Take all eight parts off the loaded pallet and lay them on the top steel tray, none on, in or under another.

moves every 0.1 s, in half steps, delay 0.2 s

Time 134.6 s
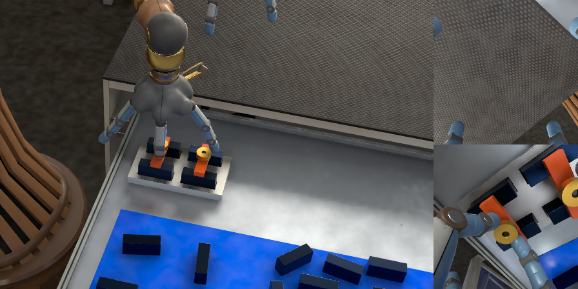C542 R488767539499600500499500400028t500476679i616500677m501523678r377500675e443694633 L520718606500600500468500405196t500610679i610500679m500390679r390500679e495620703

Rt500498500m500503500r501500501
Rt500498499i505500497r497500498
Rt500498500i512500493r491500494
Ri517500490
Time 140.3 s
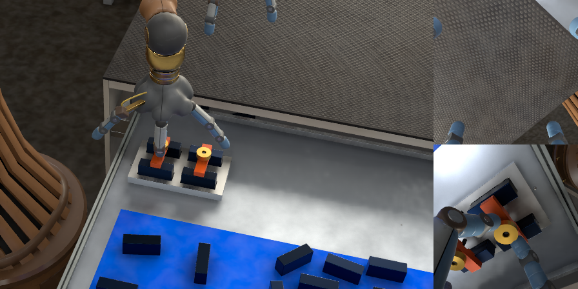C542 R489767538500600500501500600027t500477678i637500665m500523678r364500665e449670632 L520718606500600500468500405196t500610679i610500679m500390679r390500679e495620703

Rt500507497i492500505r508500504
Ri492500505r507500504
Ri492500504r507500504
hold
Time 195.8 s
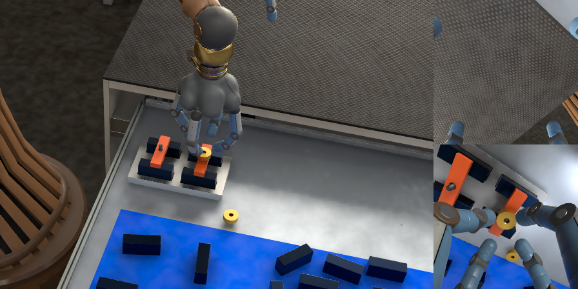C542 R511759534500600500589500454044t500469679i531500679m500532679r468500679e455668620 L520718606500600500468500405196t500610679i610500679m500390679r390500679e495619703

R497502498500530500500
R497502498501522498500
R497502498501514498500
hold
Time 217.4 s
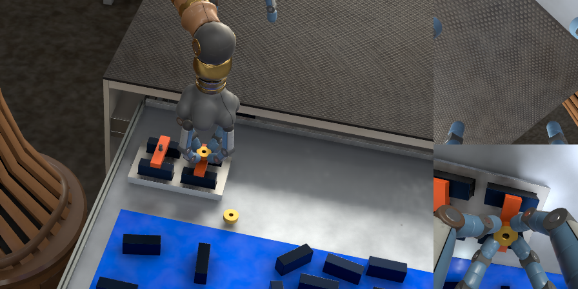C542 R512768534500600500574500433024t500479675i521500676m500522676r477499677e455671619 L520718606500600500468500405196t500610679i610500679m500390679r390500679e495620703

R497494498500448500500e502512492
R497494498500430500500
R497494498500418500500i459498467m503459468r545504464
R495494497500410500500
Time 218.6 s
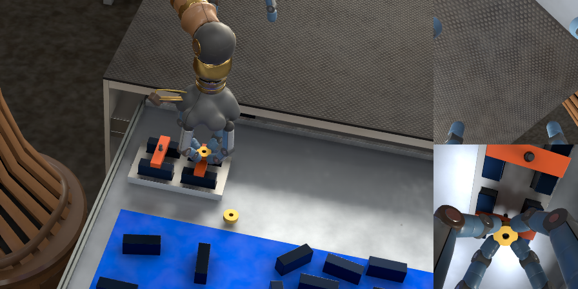C542 R512768534500600500565500576024t500479675i521500676m500522676r477499677e454676620 L520718606500600500468500405196t500610679i610500679m500390679r390500679e495620703

R497494501500408500500
R497494501501408498500e500520493
R497494501501406498500r544504464
R497494501500406500500
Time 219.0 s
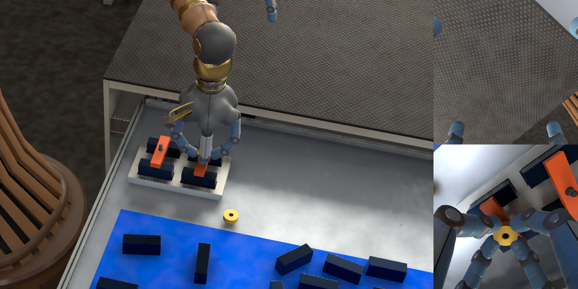C542 R512768534500600500491500600024t500479675i521500676m500522676r477499677e454678620 L520718606500600500468500405196t500610679i610500679m500390679r390500679e495620703

R497494501500408500500
R497494501500408500500
R496494502500404500500
R496494502500402500500
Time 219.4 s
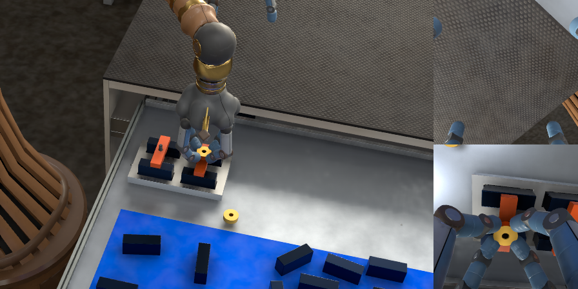C542 R512768534500600500428500570024t500479675i521500676m500522676r477499677e453681620 L520718606500600500468500405196t500610679i610500679m500390679r390500679e495620703

R497494501500404500500
R494494501501404498500
R494494501501404498500e498524492
R496494500500404500500
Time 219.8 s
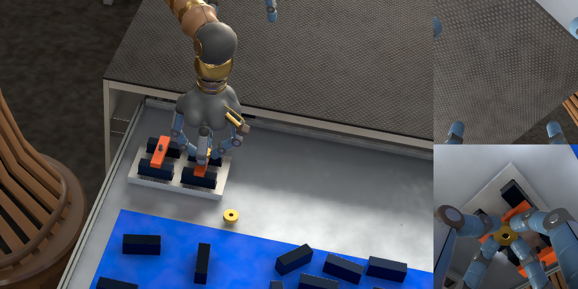C542 R512767534500600500401500513024t500479675i521500676m500522676r477499677e453684620 L520718606500600500468500405196t500610679i610500679m500390679r390500679e495620703

R494494501500404500500
R494494501500402500500
R496494500500402500500i458499466m502459468r544505465
R496494500500406500500
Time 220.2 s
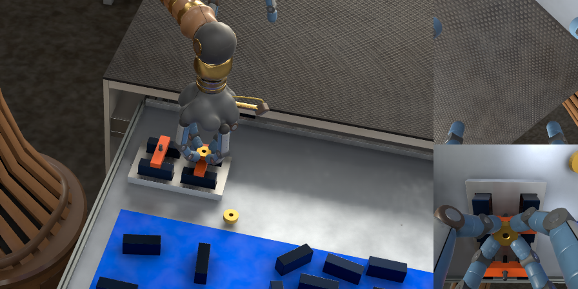C542 R512767534500600500418500443024t500479675i521500676m500522676r478499677e452689620 L520718606500600500468500405196t500610679i610500679m500390679r390500679e495620703

R496494500500416500500
R496494500500428500500
R496494500500446500500
R496496500502464501500
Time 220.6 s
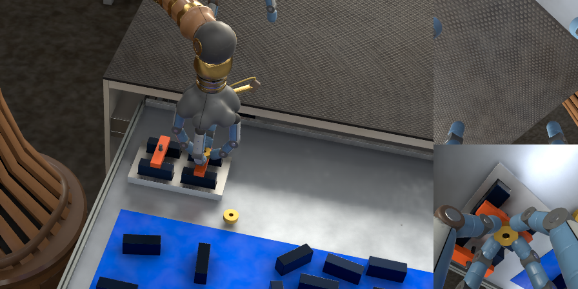C542 R512767534500600500475500403024t500479675i521499676m501522676r478500677e450693620 L520718606500600500468500405196t500610679i610500679m500390679r390500679e495620703

hold
R496496500500496500500t500525483m500458467r543502465
hold
hold
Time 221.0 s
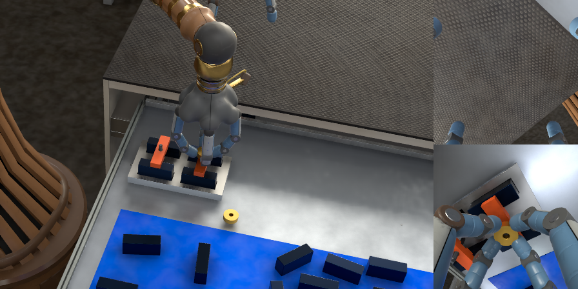C542 R512767534500600500504500400024t500479675i521499676m502522676r478501677e450695619 L520718606500600500468500405196t500610679i610500679m500390679r390500679e495620703

Rt500517490i470500480m500470481r531501480
Rt500504498i492500497m500492497r508500497
R496496500501506498500t500499500i501500500m500501500r499500500
R496496500501520498500
R497498498500536500500
R497498498500554500500
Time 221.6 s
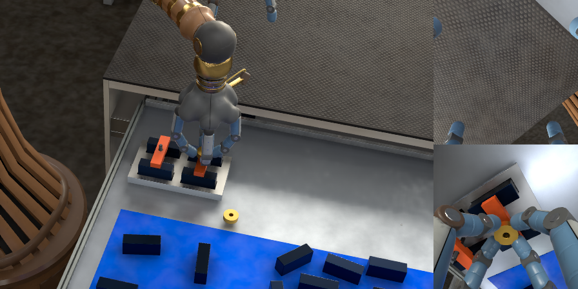C542 R512767535500600500504500400027t500477675i523499677m502524677r476500678e450694619 L520718606500600500468500405196t500610679i610500679m500390679r390500679e495620703

R497498498500572500500
R497498498500586500500i497500499m499497499r502500499
R497498498500594500500e507488493
R496498500500596500500i496501499r502500499
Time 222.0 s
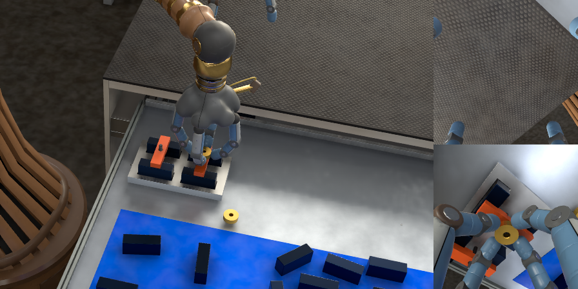C542 R512767535500600500465500406029t500477675i524499677m502525677r476501677e451691620 L520718606500600500468500405196t500610679i610500679m500390679r390500679e495620703

R496498500500596500500t500502499i496501498m498497498
R497498498500596500500m498497498r503500499
R495498497500598500500t500502498i495502497m498496498
R494498499500598500500t500503498
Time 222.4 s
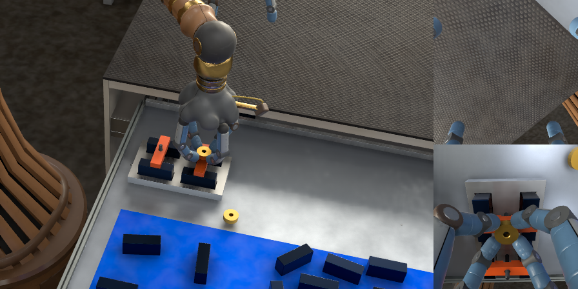C542 R512767534500600500412500453029t500476675i524498677m502525676r476501677e452688620 L520718606500600500468500405196t500610679i610500679m500390679r390500679e495620703

R496498500500596500500
R496498500500596500500i495502497
R496496500500596500500r504501498e504494493
R496496500500596500500t500504498
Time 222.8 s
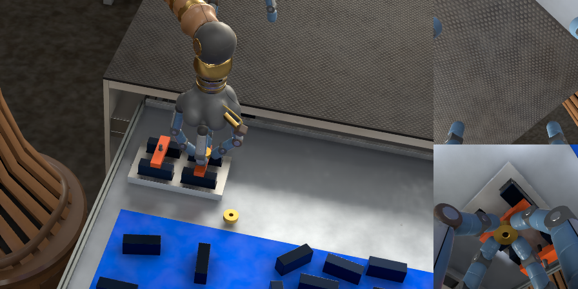C542 R512767534500600500403500525028t500476675i523498677m501524676r476500677e453683620 L520718606500600500468500405196t500610679i610500679m500390679r390500679e495620703

R497496501500594500500i495502498
R497496501500592500500i494502498m500496498
R494496501500592500500t500504498r505501498
R497496501500592500500
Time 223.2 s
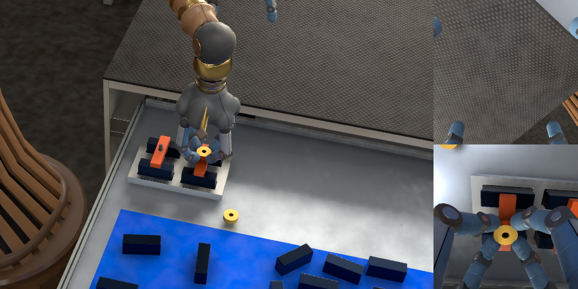C542 R512767534500600500445500584028t500476675i523499676m501524676r476501677e454680620 L520718606500600500468500405196t500610679i610500679m500390679r390500679e495620703

R497496501500592500500t500505498
R497496501500592500500m500495498r506501497
R497498501500592500500e504496493
R497496501500592500500i494502497
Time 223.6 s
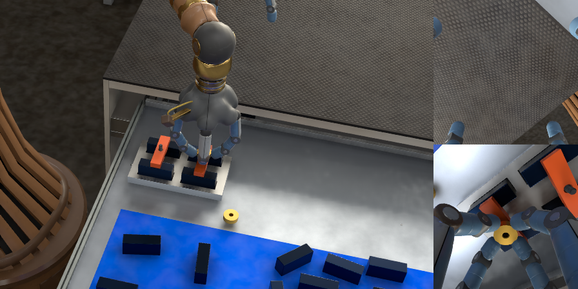C542 R512767534500600500512500599028t500477675i523499677m501524676r475501678e454677620 L520718606500600500468500405196t500610679i610500679m500390679r390500679e495620703

R497496501500592500500m501494498r506500497
R497498501500592500500t500505497m501494497r507500496
R498496499500592500500
R498498499501592498500e505500489
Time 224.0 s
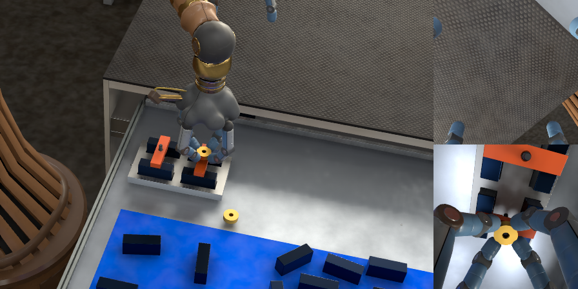C542 R512767534500600500574500568028t500477675i523500677m501525677r475502677e454675620 L520718606500600500468500405196t500610679i610500679m500390679r390500679e495620703

R498496499501592498500t500505497
R498496499500592500500r507499497
R498496499500590500500t500506497m500493497r508499497
R498496499500582500500i493501496
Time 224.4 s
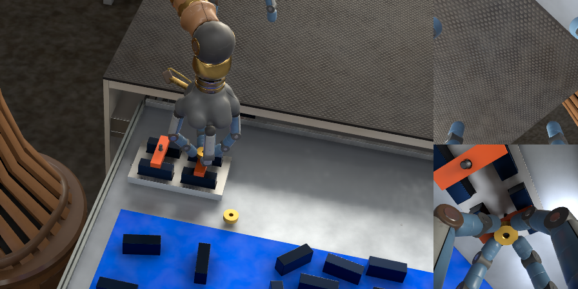C542 R512767534500600500600500504027t500478675i523500677m502525676r476502677e455673619 L520718606500600500468500405196t500610679i610500679m500390679r390500679e495620703

R497496498500570500500t500506496m500493496r508499496
R498496496500552500500
R498496496501534498500r508499496
R497496498501516498500m500493496r508499496
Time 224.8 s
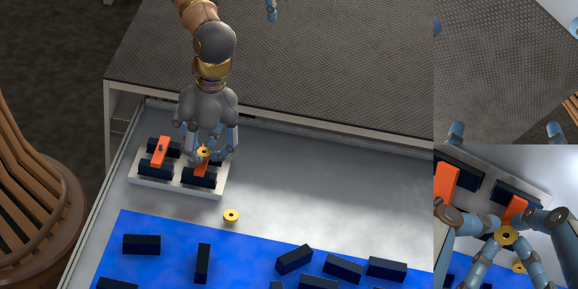C542 R512767534500600500583500445027t500478675i523499677m502524676r476501677e455672619 L520718606500600500468500405196t500610679i610500679m500390679r390500679e495620703

R497496498500504500500t500507496
Rm499492497
Ri492501496
Rt500503499i488501494m498489495r513499493
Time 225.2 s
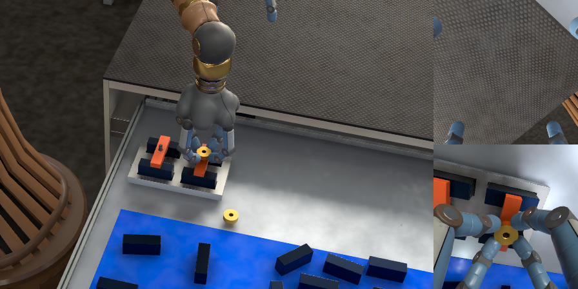C542 R512767534500600500574500432027t500478674i523499676m502524676r476501677e455671619 L520718606500600500468500405196t500610679i610500679m500390679r390500679e495620703

Rt500514493i472501483m498473484r529499482
Rt500525483i458501467m498459468r543499466
Rt500526482i458501466m499459468r544500465
R497494498500496500500i458501467r543500466
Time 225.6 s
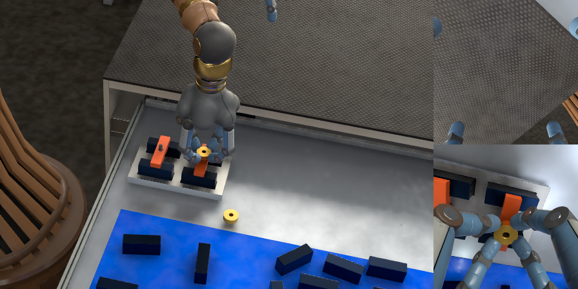C542 R512767534500600500574500433026t500477675i522499676m501523676r477501677e455671619 L520718606500600500468500405196t500610679i610500679m500390679r390500679e495620703

R496494500500482500500m500461470
R496494500500462500500e501512494
R496494500500444500500
R496494500500428500500
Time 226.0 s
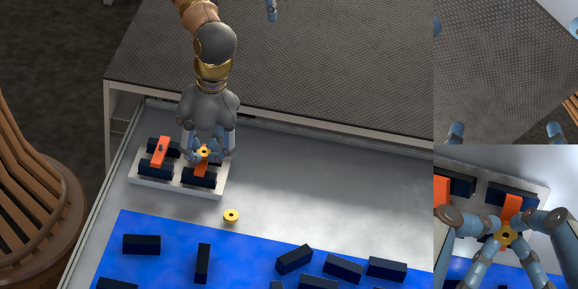C542 R512767534500600500578500437024t500478674i521499676m501522675r478500676e455671619 L520718606500600500468500405196t500610679i610500679m500390679r390500679e495620703

R496494500501416498500
R496494500501410498500
R497494501500408500500
R497492501500408500500i459499468m501460469r543501467e501514494
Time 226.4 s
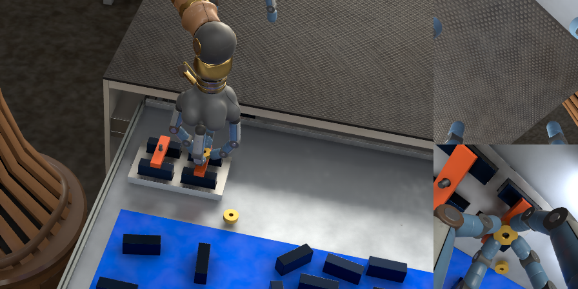C542 R512767534500600500599500484024t500478674i521500676m501522675r478500676e455673619 L520718606500600500468500405196t500610679i610500679m500390679r390500679e495620703

R496492500500408500500e501514494
R496494500500408500500e501512494
R496494500500406500500
R496492500500406500500
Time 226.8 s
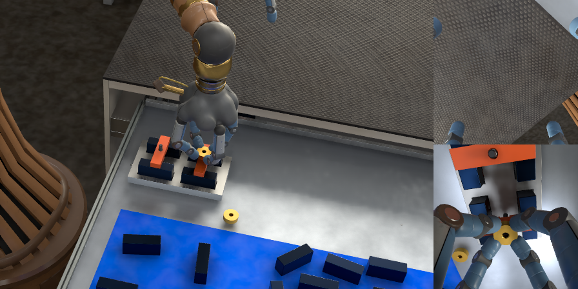C542 R512767534500600500590500544024t500478674i521499676m501522675r478500676e455675620 L520718606500600500468500405196t500610679i610500679m500390679r390500679e495620703

R496494500500408500500
R496494500500408500500e499516494
R496492500500408500500
R496492500500408500500
